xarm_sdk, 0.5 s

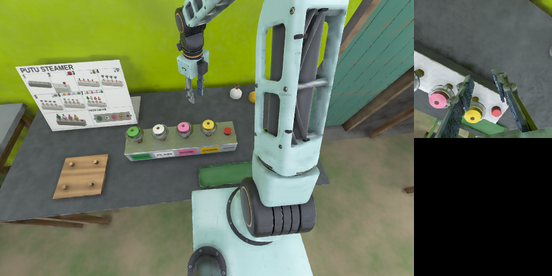R 496 136 1007, 0 1 -100, 73 -68 -1, 41. Base. Head -4 60. Camera -14 130 1530, 50 -4 -87, -8 -100 0
arm.set_servo_cartesian([496.4, 136.3, 1007.0, -179.6, -0.2, 46.8])
arm.set_gripper_position(254)
base.move(0.0, 0.0, 0.0)
head.move(-4.4, 60.2)

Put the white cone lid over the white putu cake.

arm.set_servo_cartesian([586.1, 26.7, 1007.2, -180.0, 0.0, 46.9])
arm.set_gripper_position(248)
base.move(0.1, 0.3, 0.0)
